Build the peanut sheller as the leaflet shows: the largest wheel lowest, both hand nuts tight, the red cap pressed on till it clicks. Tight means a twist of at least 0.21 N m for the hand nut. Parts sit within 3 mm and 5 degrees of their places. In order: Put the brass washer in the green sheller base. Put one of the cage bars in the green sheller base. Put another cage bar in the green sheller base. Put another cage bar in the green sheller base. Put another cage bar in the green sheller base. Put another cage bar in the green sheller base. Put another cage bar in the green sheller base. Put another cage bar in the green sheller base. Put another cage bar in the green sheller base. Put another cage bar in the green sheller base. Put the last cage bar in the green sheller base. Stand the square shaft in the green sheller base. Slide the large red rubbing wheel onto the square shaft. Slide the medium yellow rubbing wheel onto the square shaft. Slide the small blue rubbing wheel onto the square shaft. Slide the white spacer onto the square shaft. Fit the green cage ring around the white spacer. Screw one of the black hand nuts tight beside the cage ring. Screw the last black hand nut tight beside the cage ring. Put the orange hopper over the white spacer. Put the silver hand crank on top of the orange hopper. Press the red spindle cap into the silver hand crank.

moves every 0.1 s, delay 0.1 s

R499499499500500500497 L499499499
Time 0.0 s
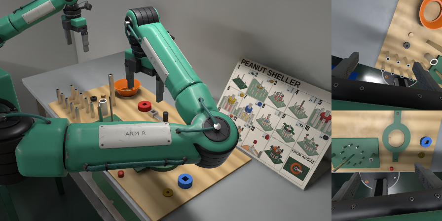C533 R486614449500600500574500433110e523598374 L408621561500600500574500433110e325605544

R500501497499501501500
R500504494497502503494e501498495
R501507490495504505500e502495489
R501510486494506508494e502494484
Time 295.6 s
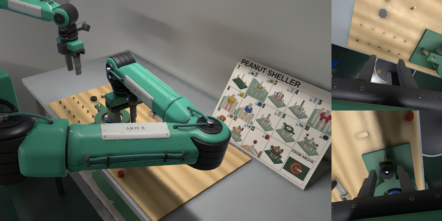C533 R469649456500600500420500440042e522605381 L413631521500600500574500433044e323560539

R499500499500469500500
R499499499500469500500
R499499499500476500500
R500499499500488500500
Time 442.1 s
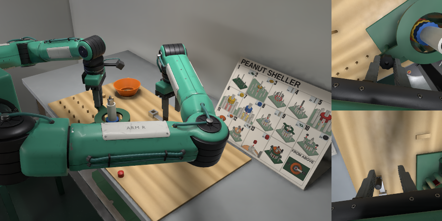C533 R507648475500600500424500435045e521605384 L439650494500600501493501400027e361618537

L499499499500518500500
L499499499500532500500
L499499499500539500500
L499499499500540500500
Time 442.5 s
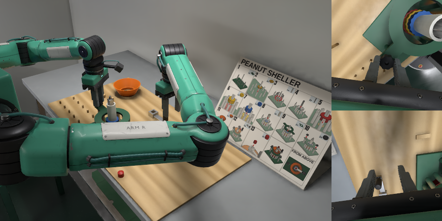C533 R507648475500600500424500435045e521605384 L439650494500600501462501408027e361617537

L499499499500540500500
L499499499500540500500
L499499499500540500500
L499499499500540500500
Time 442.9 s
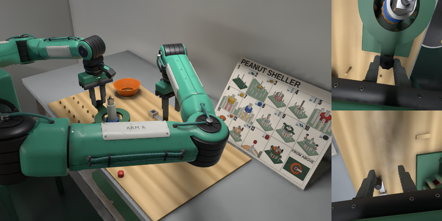C533 R507648475500600500424500435045e521605384 L440650494501600500416501445027e360615538

L499499499500540500500
L499499499500540500500
L499499499500540500500
L499499499500541500500
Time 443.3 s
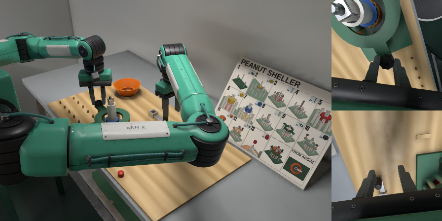C533 R507648475500600500424500435045e521605384 L440650494501600500400501502027e360613538

L499499499500541500500
L499499499500540500500
L499499500500540500500
L499499500500540500500
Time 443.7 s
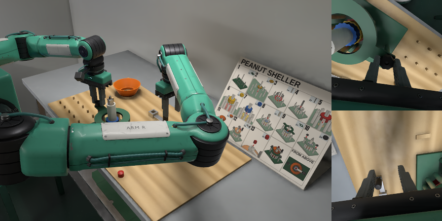C533 R507648475500600500424500435045e521605384 L440650494500600500419500558027e360612539

L499499500500540500500
L499499500500540500500
L499499500500540500500
L499499500500540500500
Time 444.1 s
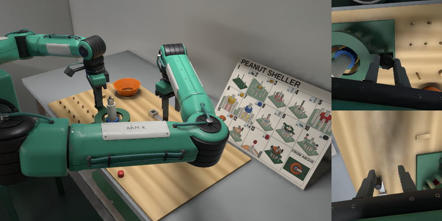C533 R507648475500600500424500435045e521605384 L440650494500600499466501594027e360610539

L499499500500536500500
L499499500500521500500
L499499500500507500500
hold
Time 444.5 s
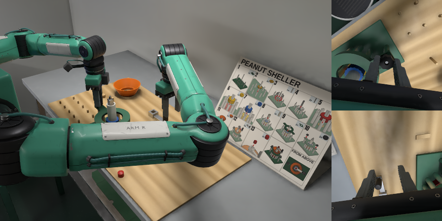C533 R507648475500600500424500435045e521605384 L440650494500600499506501600027e360609539

hold
L499499500500500500515
hold
hold
hold
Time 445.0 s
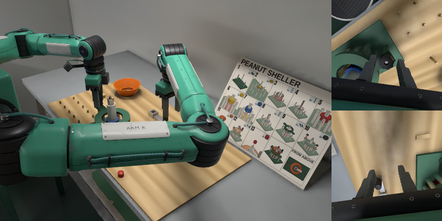C533 R507648475500600500424500435045e521605384 L440650494500600499507501600042e360609539

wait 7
L499499499500497500500
L499499499500486500500
L499500499500475500500
L499500499500470500500
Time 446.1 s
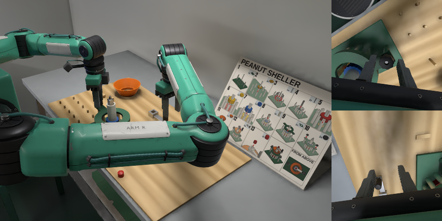C533 R507648475500600500424500435045e521605384 L440650494499600499498501600042e360610539

L499499499500469500500
L499499499500469500500
L499499499500469500500
L499499499500469500500
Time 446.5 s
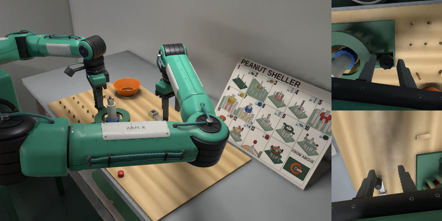C533 R507648475500600500424500435045e521605384 L440650494500600499454501589042e360611539

L499499499500469500500
L499500500500469500500
L500499500501469500500
L500499500501469500500
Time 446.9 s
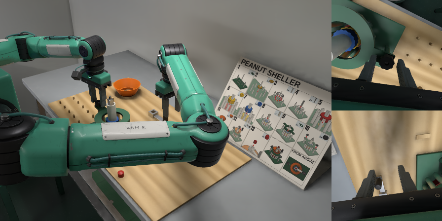C533 R507648475500600500424500435045e521605384 L440650494500600499419501558042e360613539

L499499499500469500500
L499500499500469500500
L499499500500469500500
L499499500500469500500
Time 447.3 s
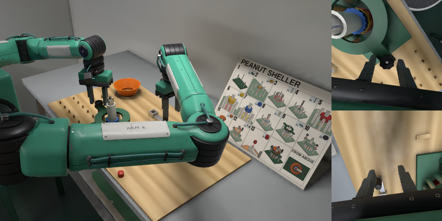C533 R507648475500600500424500435045e521605384 L440650494500600499402500521042e360615538

L499499499500469500500
L499499499500469500500
L499499499500469500500
L499500499500469500500
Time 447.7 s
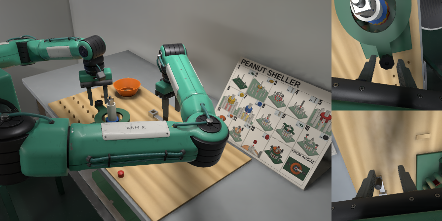C533 R507648475500600500424500435045e521605384 L440650494501600499405500470042e361617538

L499500499500469500500
L498499500500469500500
L498499500500469500500
L499499500500469500500
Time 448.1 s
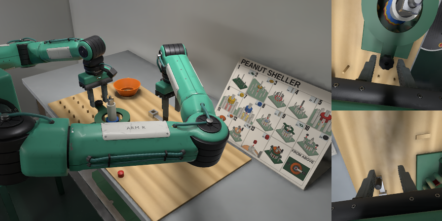C533 R507648475500600500424500435045e521605384 L440650493501600500425500434042e361619537

L499499500500469500500
L499499500500469500500
L499499499500469500500
L499500499500472500500
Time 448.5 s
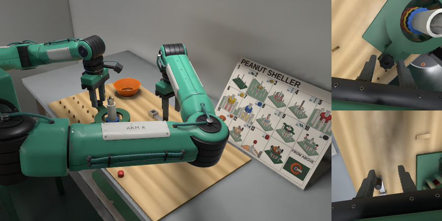C533 R507648475500600500424500435045e521605384 L439650494501600500468500405042e361621536

L499500499500483500500
hold
hold
hold
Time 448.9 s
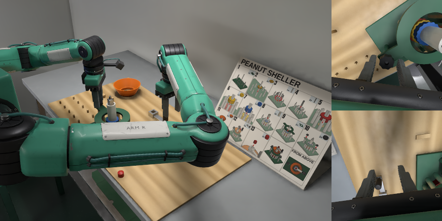C533 R507648475500600500424500435045e521605384 L439650494501600500494500400042e361623536

L500499500
hold
hold
L499499499501500500496
hold
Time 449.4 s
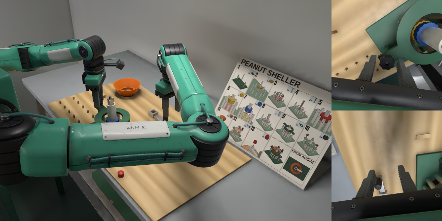C533 R507648475500600500424500435045e521605384 L440650494501600500494500400042e361623536

L499499500500500500496
hold
L499499500500500500496
L499499499
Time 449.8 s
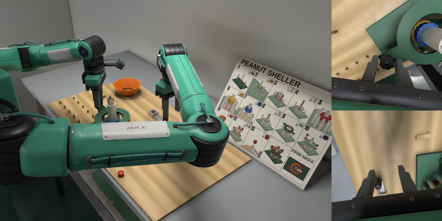C533 R507648475500600500424500435045e521605384 L440650494500600501494501400034e361623536

L499499499500500500496
hold
L499499500500500499496
hold
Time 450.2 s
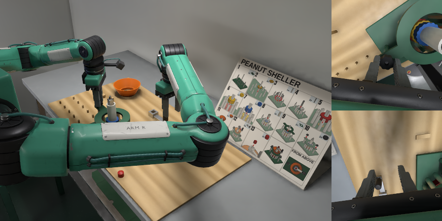C533 R507648475500600500424500435045e521605384 L440650494500600501494501400027e362623536

L499499500500500500500
hold
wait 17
L499499499500504500500
L499499499500518500500
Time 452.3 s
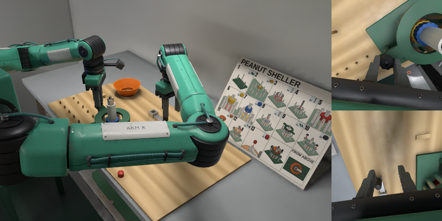C533 R507648475500600500424500435045e521605384 L440650494501600500494500400027e361623536

L498499499500533500500
L498499499500539500500
L498499499500540500500
L499499499500540500500
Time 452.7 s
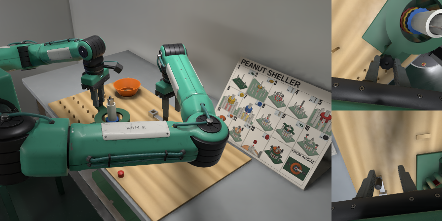C533 R507648475500600500424500435045e521605384 L440650494501600500455500411027e361621536

L499499499500540500500
L499499499500540500500
L499499499500540500500
L499499499500540500500
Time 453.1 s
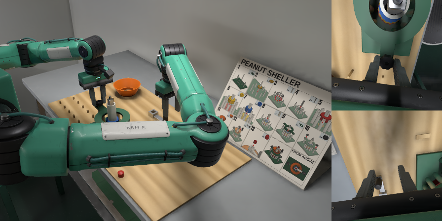C533 R507648475500600500424500435045e521605384 L440650494501600500412500452027e361618537

L499499499500540500500
L499499499500540500500
L499499499500540499500
L499499499500540499500
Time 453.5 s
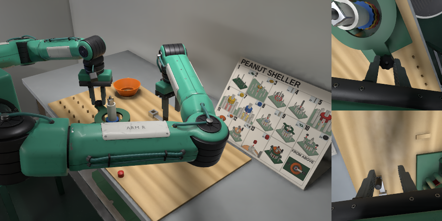C533 R507648475500600500424500435045e521605384 L440650494500600499400500509027e361616538

L499499499500540500500
L499499499500540500500
L499499499500540499500
L499499499500540499500
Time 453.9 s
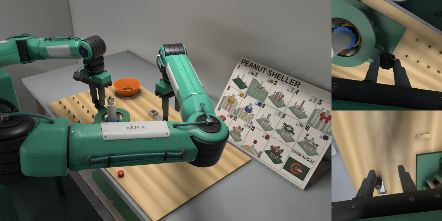C533 R507648475500600500424500435045e521605384 L440650494500600499423500564027e360614538

L499499499500541500500
L499499499500541500500
L499499500500540500500
L499499500500536500500
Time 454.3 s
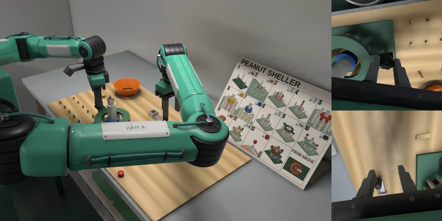C533 R507648475500600500424500435045e521605384 L440650494500600499473501596027e360612539

L499499499500522500500
hold
hold
L499499499500500500515e501508498
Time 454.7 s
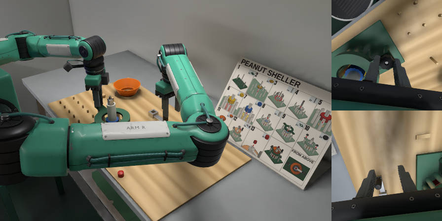C533 R507648475500600500424500435045e521605384 L439650494499600499507501600027e360612539

hold
hold
hold
hold
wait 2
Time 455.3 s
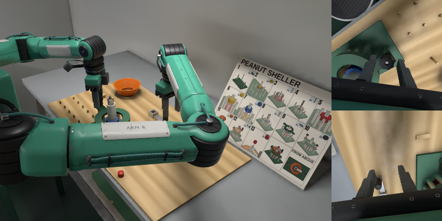C533 R507648475500600500424500435045e521605384 L439650493499600499507501600042e360613538

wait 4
L499499500500500500496
hold
L499499500500500500496
hold
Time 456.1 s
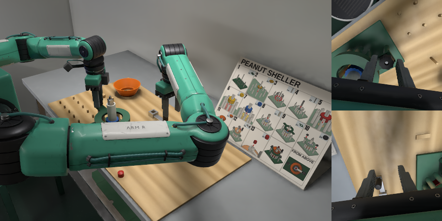C533 R507648475500600500424500435045e521605384 L439650494499600499507501600034e360613538

L499500499500500499496
hold
L499499499500500500496
hold
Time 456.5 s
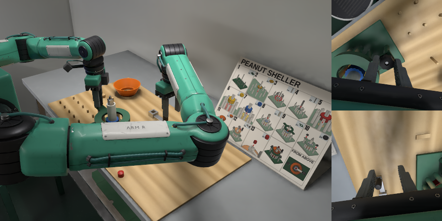C533 R507648475500600500424500435045e521605384 L440650494500600499507501600027e360614538

L499499499500500500496
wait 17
L499499499500500500515
hold
hold
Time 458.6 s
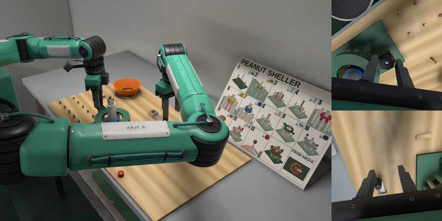C533 R507648475500600500424500435045e521605384 L439650493500600499507501600042e360614538

hold
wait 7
L499499500500497500500
L499499500500486500500
L499499500500475500500
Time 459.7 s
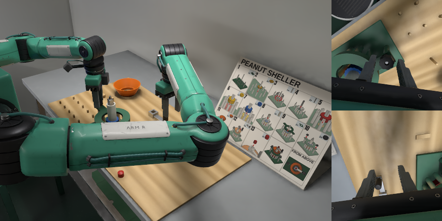C533 R507648475500600500424500435045e521605384 L440650494499600499502501600042e360614538

L499500499500470500500
L499500499501469500500
L499499499501469500500
L499499499500469500500
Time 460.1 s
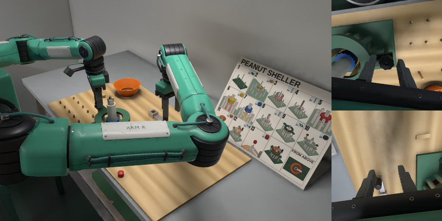C533 R507648475500600500424500435045e521605384 L440650494500600500459500591042e360615538

L499499500500469500500
L499499500500469500500
L499499500500469500500
L499499499500469500500
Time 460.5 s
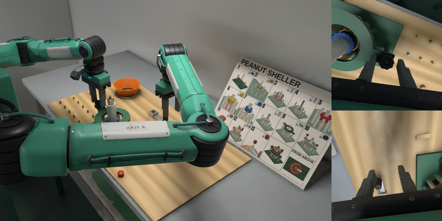C533 R507648475500600500424500435045e521605384 L439650494500600499423500563042e361617537

L499499499501469500500
L499499500501469500500
L499500500500469500500
L499500500500469500500
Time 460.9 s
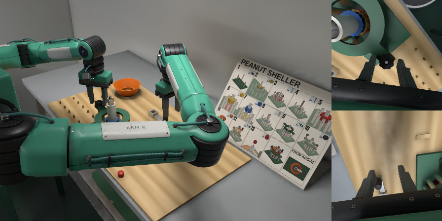C533 R507648475500600500424500435045e521605384 L439650494500600500404500527042e361619537

L499499500500469500500
L499499499500469500500
L499499499500469500500
L499499499500469500500
